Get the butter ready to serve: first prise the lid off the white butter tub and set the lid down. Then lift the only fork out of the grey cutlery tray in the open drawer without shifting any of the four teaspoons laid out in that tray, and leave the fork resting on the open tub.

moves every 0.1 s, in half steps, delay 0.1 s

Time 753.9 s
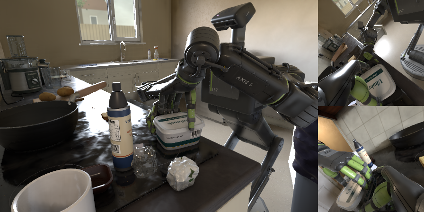C518 R509559378534541415408495461095t515491624i521605623m504597625r488597622l472598606e484562494 L516552369499600502538502408090t515508624i521404626m504403626r487403622l472405607e587537354

Rt500498499i500503498m500503500r500503500l500503498
Rt501496499i500505497m500505500r500505500l500505497
Rt501490495i500514491m500517494r500517495l499515490
Rt499485492i500514491m500519493r500514495l500514491
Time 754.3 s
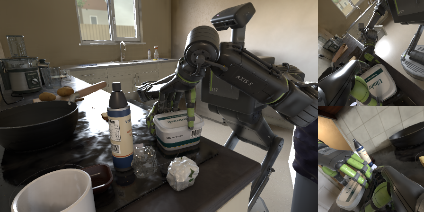C518 R510559378534541415408495461096t516486622i521612620m504605624r488604621l472604602e484562494 L516551370498600503538503407090t515508624i521403626m504403626r487403622l472405607e587537354

Rt498490494i500508495m500513494r500512495l500509494
Rt500496497i500499501m500504498r500506497
Rt501501500i500496504l500501499
hold
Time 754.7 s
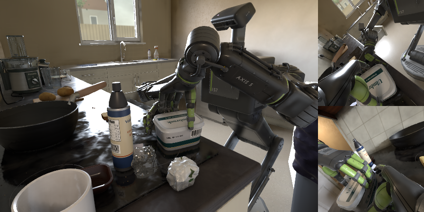C518 R510559378534541415408495461096t515477617i521618616m504618619r487617616l472613596e484562494 L516551370498600503538504407090t515508624i521403626m504403626r487403622l472405607e587537354

Lt502455499r500506501
hold
R502498501
R505502498504502501500
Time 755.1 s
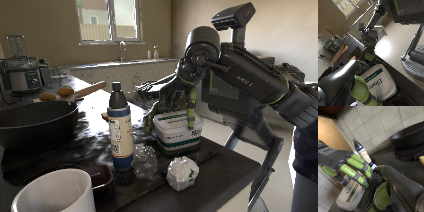C518 R510559378534541415408495461096t515477617i521616618m504618619r487617615l472614595e484562494 L516551370498600503538504407090t516507624i521403626m504403626r487402622l472405607e587537354

R508502494506504502500
R508498494506506500500
R506498496504504499500
R506496496504502501500
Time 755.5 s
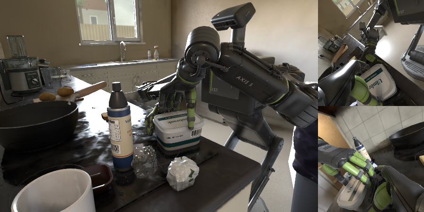C518 R511560376531545416407497464096t515477617i521616618m504618619r487617615l472614595e485561490 L516551370498600503538504407090t516507624i521403626m504402626r487402622l472405607e587537354

R503496499502502501500
hold
R501498503 Lt500456499m501512500
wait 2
L501496503
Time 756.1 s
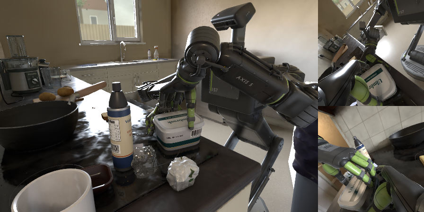C518 R511560376530546416407497464096t515477617i521616618m504618619r487617615l472614595e485560489 L516551370498600503538504407090t516507624i521403626m504402626r487402622l472405607e587537354

L501494503498500499500
L501492504494500498500
L501490504494500498500
L501490504495500496500
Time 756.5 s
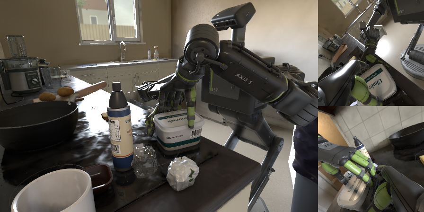C518 R511560375530546416407497464096t515477617i521616618m504618619r487617615l472614595e485560489 L516550370499600501538501407090t516507624i521403626m504402626r487402622l472405607e586536354

L501490504493500495500
L499488504492500497500
L499484502t499456499
L501486503496500499500
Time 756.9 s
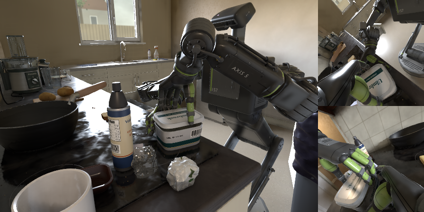C518 R511560376530546416407497464096t515477617i521616618m504618619r487617615l472614595e485560489 L516548370501600496538496407090t516507624i521403626m504402626r487402622l472405607e585534355

L501486504
L501486504498500499500
L501486503498500499500
L501488503
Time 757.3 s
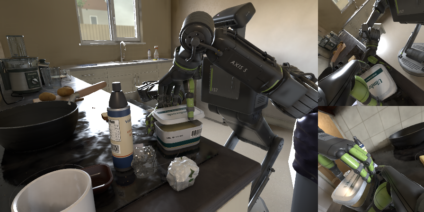C518 R511560376530546416407497464096t515477617i521616618m504618619r487617615l472614595e485560489 L516545370502600495538494408090t515507624i521403626m504402626r487402622l472405607e584532356

L499488502498500499500
L501486503
L501486503498500499500
L501486503e502480501
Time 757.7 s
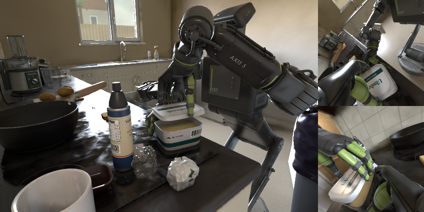C518 R511560376530546416407497464096t515477617i521616618m504618619r487617615l472614595e485560489 L516543370503600494538493408090t515507624i521403626m504402626r487402622l472405607e583530356

L501486503498500499500e502478501
L504488501e500482500
L501492503
hold
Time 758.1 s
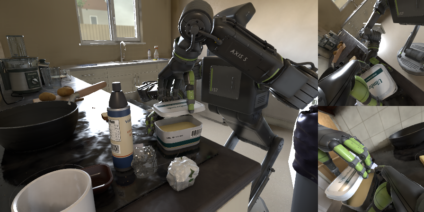C518 R511560376530546416407497464096t515477617i521616618m504618619r487617615l472614595e485560489 L516541370503600493538492408090t515507624i521403626m504402626r487402622l472405607e584526356

hold
R501496504
R497496514
R492494523
R488492530
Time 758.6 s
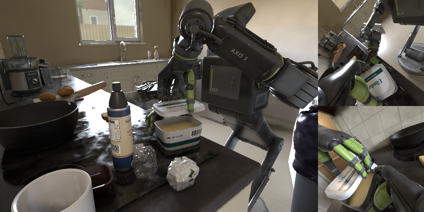C518 R511559377530546416407497464096t515477617i521616618m504618619r487617615l472614595e484560491 L516541370503600493538493408090t515507624i521403626m504402626r487402622l472405607e584526356

R486492533
R486490535
R485488537
R485488542502500501500
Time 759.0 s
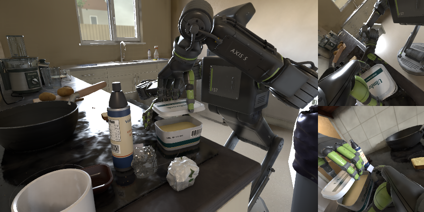C518 R508558384530546416407497464096t515477617i521616618m504618619r487617615l472614595e482559498 L516541370503600493538492408090t515507624i521403626m504402626r487402622l472405607e584526356

R484488545504500501500 L501498503
R482488547508500503500 L499498508
R480486550511498504500 L493500513500498500500
R480484552511498504500 L491500514
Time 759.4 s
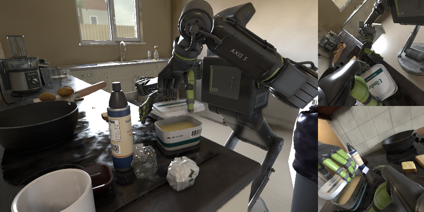C518 R504556394530549418407497464096t515477617i521616618m504618619r487617615l472614595e479555508 L515541371503600493538493408090t515507624i521403626m504402626r487402622l472405607e583526356

R480484552513500505500 L492498516
R479482554515500505500 L490498518500498500500
R478480556513498505500 L490498518
R476482557514498503500 L490498518
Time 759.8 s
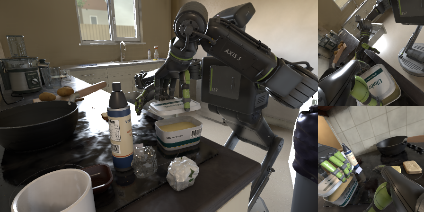C518 R499553406528558424407497464096t515477617i521616618m504618619r487617615l472614595e477547519 L513541374503600493539492408090t515507624i521403626m504402626r487402622l472405607e581526358

R476482557516500503500t500504503i501494504m500494504r500494504l500495504 L487498519501498503500
R477482560517500506500t500510506m500489507r500490506l500490507 L489498519
R476484562517498506500i500493504m500493504r500495503l500494505 L491498520502498501500
R478486564517498506500t500507503i500494503m500494503r500495503l500495504 L490498522
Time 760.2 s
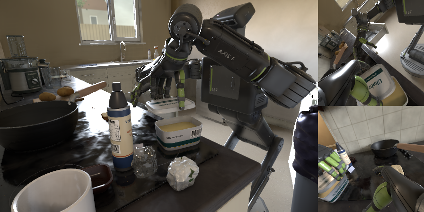C518 R493550419526568431407499463096t515483621i521611622m504610624r488610620l472607600e479541531 L510541378502600494540493409090t515507624i521403626m504402626r487402622l472405607e579527359

R478488564517500506500t500506502i500494503m500498500 L488500521500498500500
R479490565515502505500t500501500i500498501m500499500 L488502521500498500500
R481492567514504503500i500499500m500499500e520478558 L488502523502498501500
R481494572512510502500r500499500 L488500521501496503500
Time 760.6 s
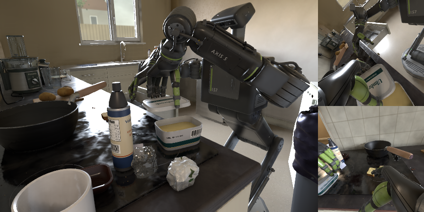C518 R488548434523576440407500464096t515489623i521606624m504607624r488608622l471605602e482536544 L507542383503600495542494409090t515507624i521403626m504402626r487402622l472405607e577527360

R481496574512514502500t500499500m500499501 L489500519
R480500576512516502500 L489500519502498501500
R479502578510516501500 L489500519502498501500
R479504578510516501500 L489500519
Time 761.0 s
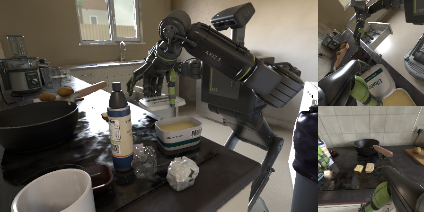C518 R482548450516581444403501474096t515487623i521606624m504606625r488607622l471604602e490534558 L504542387502600496544495410090t515507624i521403626m504402626r487402622l472405607e574527362

R479504578509518503500 L490502518500496500500
R479502578511518504500 L490502516502496501500t500457499m500512499r501506501
R482502574512516502500 L492502516
R482506574510516501500 L493502514501498503500
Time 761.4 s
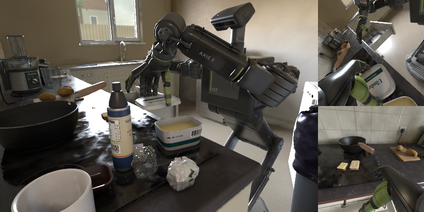C518 R477549468507586449401501487096t515487623i521606624m504606625r488607622l471604602e500533570 L501543391502600496545496411090t515507624i521403626m504402626r487402622l472405607e572528363

R485508573510516501500 L492502512502496501500
R486508571510516501500 L494502511e497494503
R485508567510516501500 L495502509500498500500
R485508562511520500500 L495502507499496502500
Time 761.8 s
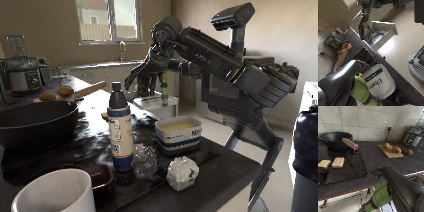C518 R473552484501589455400500499096t515487623i521606624m504606625r488607622l471604602e511532580 L499544394502600497547497412090t515507624i521402626m504402625r488402622l472405607e572527364

R487510557511524500500 L497504508501496503500
R489514556511528500500 L499504504
R492516554511530498500e517502512 L501504503
R494520555510532497500e514504507 L501508504
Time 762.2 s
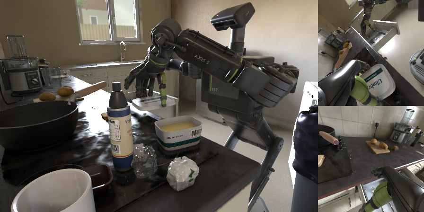C518 R469555497494592462402501518096t515487623i521606624m504606625r488607622l471604602e517532583 L497545395501600498549497413090t515507624i521402626m504402625r488402622l472405607e571529364

R492522552510532497500 L499512504
R494526547510530497500 L499512504
R494530540510530497500 L501514504
R496532537510528497500 L501518503
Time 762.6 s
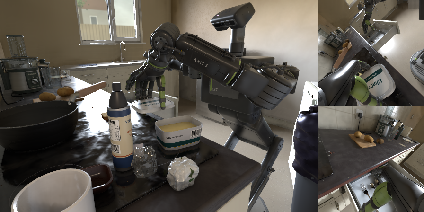C518 R467561509488595471409501541096t515487623i521606624m504606625r488607622l471604602e519532584 L497548397501600498549497413090t515507624i521402626m504402625r488402622l472405607e571530364

R496530530508528496500 L501520503
R497530522508528496500 L501520503
R498528516510526497500 L499520502
R500528511510522495500 L499522502
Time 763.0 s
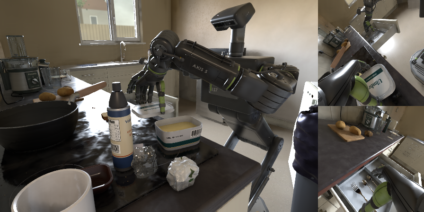C518 R466568515486597479419501559096t515487623i521606624m504606625r488607622l471604602e516532582 L496553397501600498549497413090t515507624i521402626m504402625r488402622l472405607e572534364

R500530506512518491500 L501522503
R501530504512516489500 L502522501
R501530504510516489500 L502520501
R501530504510516491500 L502518501
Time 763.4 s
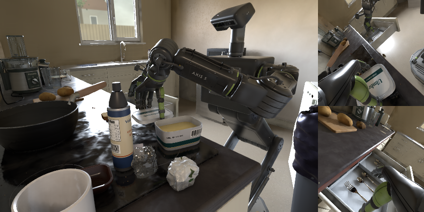C518 R466575517490599489429500570096t515487623i521606624m504606625r488607622l471604602e508533578 L496558398501600498549497413090t515507624i521402626m504402625r488402622l472405607e572537363

R503530503510514491500 L504518501
R502530501510512491500 L504516499
R502528501510512491500 L503514499
R502524501509510493500 L502512501
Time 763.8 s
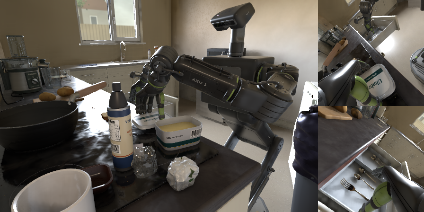C518 R466583518496600497436500577096t515487623i521606624m504606625r488607622l471604602e503536573 L496562398501600498549497413090t515507624i521402626m504402625r488402622l472405607e573539363

R502518501506508494500 L502510501
R503510499 L503504499t501457499m500512500
R503502499
hold
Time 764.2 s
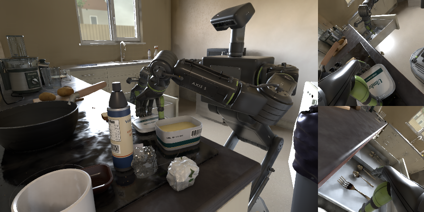C518 R466586518500600500440500580096t515487623i521606624m504606625r488607622l471604602e501537571 L496564398501600498549497413090t515507624i521402626m504402625r488402622l472405607e573540363

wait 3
R503496499 L503498497
hold
hold
R503498499
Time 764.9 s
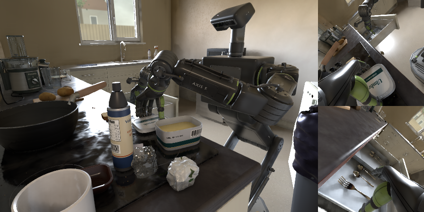C518 R466586518500600500440500580096t515487623i521606624m504606625r488607622l471604602e501537571 L496564397501600498549497413090t515507624i521402626m504402625r488402622l472405607e573540363

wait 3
L502500501
L502502501
L504504499
L504502499
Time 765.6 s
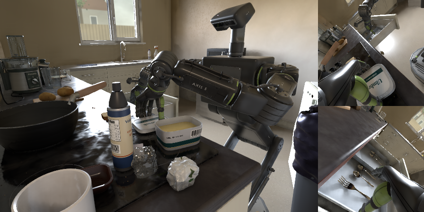C518 R466586518500600500440500580096t515487623i521606624m504606625r488607622l471604602e501537571 L496565398501600498549497413090t515507624i521402626m504402625r488402622l472405607e573541363

L503502499
L502502501
L502502501
L502502501
